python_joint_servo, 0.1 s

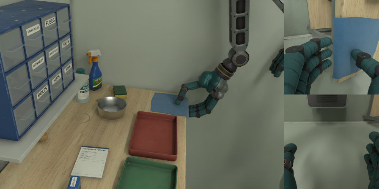R joints -37 28 -4 125 -23 40 -36, 449 60 242, 0 0 -100, 0 100 0, 202, tips 0 -119 232, 37 116 235, 0 116 235, -37 116 235. L joints 26 41 -6 135 -117 43 -4, 395 537 -6, -1 47 -88, 0 88 47, 57, tips 0 73 232, 37 -12 234, 0 -12 234, -37 -12 234. Torso joints 230. Camera -722 667 669, 86 10 -49, 15 -99 7
right.servo_j([-0.650, 0.493, -0.065, 2.187, -0.408, 0.702, -0.637])
right.gripper.move(0.202)
right.move_thumb(0.000, -0.119, 0.232)
right.move_index(0.037, 0.116, 0.235)
right.move_middle(0.000, 0.116, 0.235)
right.move_ring(-0.037, 0.116, 0.235)
left.servo_j([0.450, 0.707, -0.105, 2.348, -2.049, 0.744, -0.066])
left.gripper.move(0.057)
left.move_thumb(0.000, 0.073, 0.232)
left.move_index(0.037, -0.012, 0.234)
left.move_middle(0.000, -0.012, 0.234)
left.move_ring(-0.037, -0.012, 0.234)
torso.move(0.230)

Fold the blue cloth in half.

right.servo_j([-0.649, 0.494, -0.065, 2.186, -0.408, 0.703, -0.638])
left.servo_j([0.468, 0.683, -0.118, 2.341, -2.059, 0.713, -0.095])
left.move_index(0.037, -0.013, 0.235)
left.move_middle(0.000, -0.013, 0.235)
left.move_ring(-0.037, -0.013, 0.235)
